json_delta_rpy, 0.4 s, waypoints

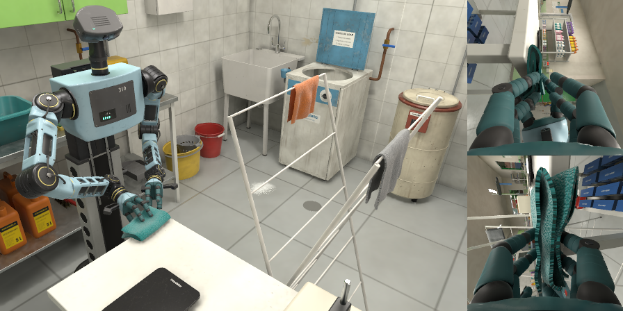R 429 -147 873, 98 -5 -21, -21 1 -98, 16, tips 18 -16 131, 19 16 131, -19 16 131, -19 -16 131. L 398 -81 892, 74 -67 4, -3 3 100, 13, tips 19 15 131, 19 -15 131, -19 -15 131, -19 15 131. Camera 1311 -775 1701, -54 69 -48, 78 62 2

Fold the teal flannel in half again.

{"right": {"position": {"x": 0.3, "y": 0.2, "z": -0.1}, "grip": 0.13, "thumb": {"thumb_x": 0.0, "thumb_y": 1.1, "thumb_z": -0.6}, "index": {"index_x": 0.0, "index_y": -1.1, "index_z": -0.6}, "middle": {"middle_x": 0.0, "middle_y": -1.8, "middle_z": 0.0}, "ring": {"ring_x": 0.0, "ring_y": 2.0, "ring_z": 0.1}}, "left": {"position": {"x": 8.4, "y": -4.0, "z": 0.8}, "rotation": {"roll": 0.1, "pitch": 0.0, "yaw": 0.0}, "thumb": {"thumb_x": 0.0, "thumb_y": 0.5, "thumb_z": 0.3}, "index": {"index_x": 0.0, "index_y": 0.2, "index_z": 0.2}, "middle": {"middle_x": 0.0, "middle_y": -0.2, "middle_z": 0.4}, "ring": {"ring_x": 0.0, "ring_y": 0.0, "ring_z": 0.4}}}
